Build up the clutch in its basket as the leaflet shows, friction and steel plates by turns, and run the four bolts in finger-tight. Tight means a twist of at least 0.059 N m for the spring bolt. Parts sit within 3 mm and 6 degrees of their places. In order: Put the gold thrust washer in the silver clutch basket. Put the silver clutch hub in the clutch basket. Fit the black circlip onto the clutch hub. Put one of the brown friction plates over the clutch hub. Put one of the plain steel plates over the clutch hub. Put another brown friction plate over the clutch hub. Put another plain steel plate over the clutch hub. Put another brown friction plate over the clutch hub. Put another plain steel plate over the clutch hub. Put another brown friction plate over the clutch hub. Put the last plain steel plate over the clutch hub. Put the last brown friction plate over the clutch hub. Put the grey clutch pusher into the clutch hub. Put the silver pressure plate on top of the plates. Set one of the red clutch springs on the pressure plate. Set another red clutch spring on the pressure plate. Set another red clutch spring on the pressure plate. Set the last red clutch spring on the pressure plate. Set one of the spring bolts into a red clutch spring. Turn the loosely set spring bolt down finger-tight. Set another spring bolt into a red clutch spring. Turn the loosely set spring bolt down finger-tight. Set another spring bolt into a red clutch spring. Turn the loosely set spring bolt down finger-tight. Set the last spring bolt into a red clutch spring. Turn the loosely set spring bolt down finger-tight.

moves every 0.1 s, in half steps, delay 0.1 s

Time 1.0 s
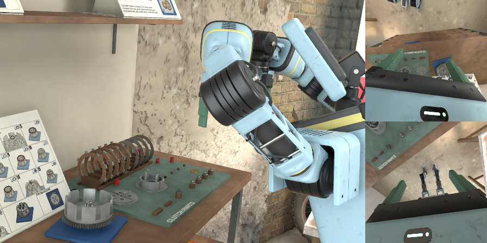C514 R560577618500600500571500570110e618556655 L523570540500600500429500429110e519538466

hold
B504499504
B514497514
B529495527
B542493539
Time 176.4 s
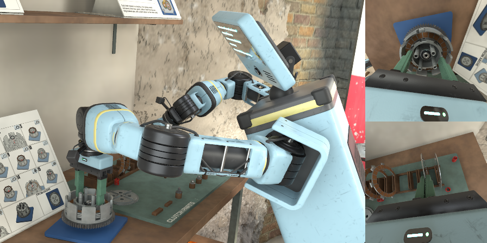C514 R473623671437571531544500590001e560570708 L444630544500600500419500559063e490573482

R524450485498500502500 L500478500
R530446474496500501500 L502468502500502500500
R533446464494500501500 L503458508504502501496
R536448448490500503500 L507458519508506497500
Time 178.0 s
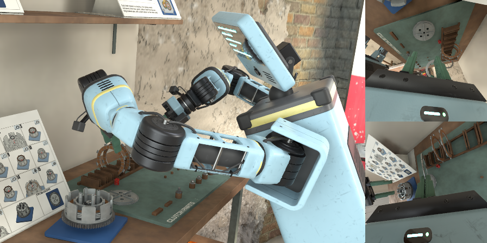C514 R478601618425565487536556575001e548566697 L455601578521585549440472575044e486571489

R478502424471496508500 L523504552517508496500e492508515
R484502443477496507500 L524512548513508496500
R491500466485498506500 L522512542510506497500
R496500485 L518510533508504499500
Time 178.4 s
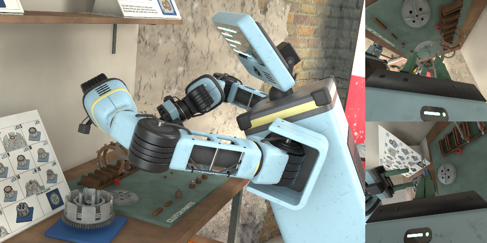C514 R473602604422557474531571563001e541572691 L459601588527578557444465575044e484574493

R499498496 L511506520506502499500
L505504509
L502502502
hold
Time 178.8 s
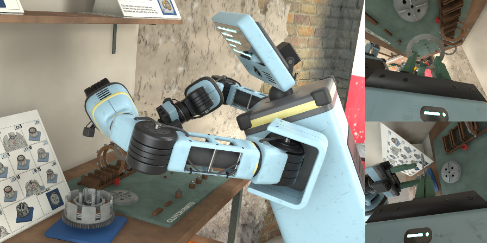C514 R472602601421555471530574560001e540574690 L462603594529574560445461574044e483576495

hold
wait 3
L504502503
L505504507
L509508509498502500500
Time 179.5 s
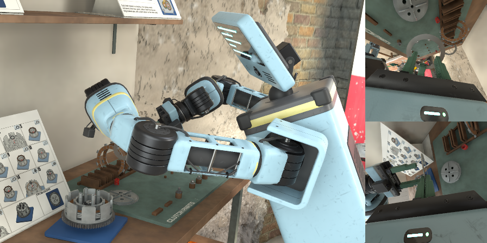C514 R472602601421555471530574560001e540574690 L463603594529574560445461574044e483576495

L510512512
L508514513
L507514511
L505510509
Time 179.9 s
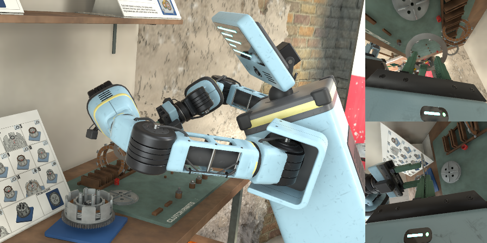C514 R472602601421555471530574560001e540574690 L465605597530575559446462575044e483576496

L503506505
hold
L500500500500500500520
hold
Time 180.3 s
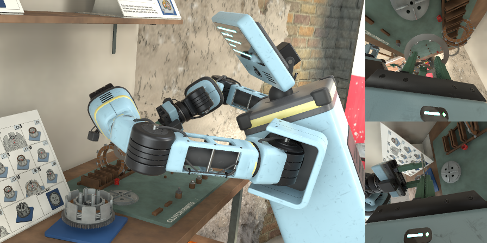C514 R472602601421555471530574560001e540574690 L465607598530575559446462575044e482577497

hold
L500500500
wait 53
R500500500500500500514
R500500500500500500512
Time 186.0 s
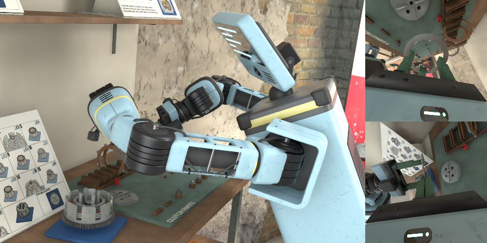C514 R472602601421555471530574560001e540574690 L465607598530575559446462575058e482577497

hold
hold
R502500500500500500508
hold
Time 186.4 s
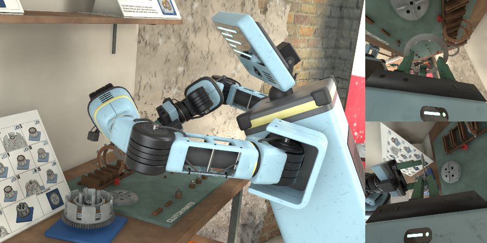C514 R472602601421555471530574560013e540574690 L465607598530575559446462575058e482577497

R506496503
R513490506
R521486509
R523486511502500498500
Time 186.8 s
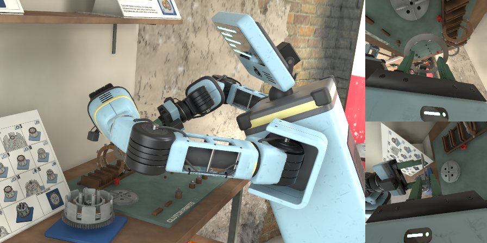C514 R474601601421555471530574560021e541573691 L465607598530575559446462575058e482577497

R516492516508502497500 L498500498498498500500
R503504523519502495500 L495502489496494499500
R492516527527502494500 L491504479492490501500
R484522530531502492500 L485508466486484500500
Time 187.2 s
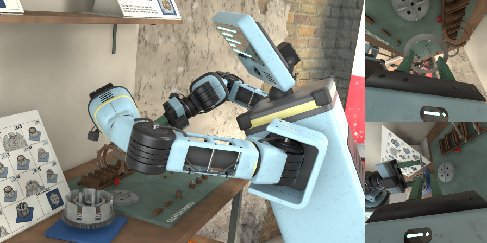C514 R477599604422557474531571563021e543569692 L465607597529575559445463575058e483576496

R479526533534504491500 L480510457480480501500
R477524535534504491500 L479510451478478501500
R479524535534504491500 L479508449478476501500
R481524534534504491500e490476474 L477510446478476501500
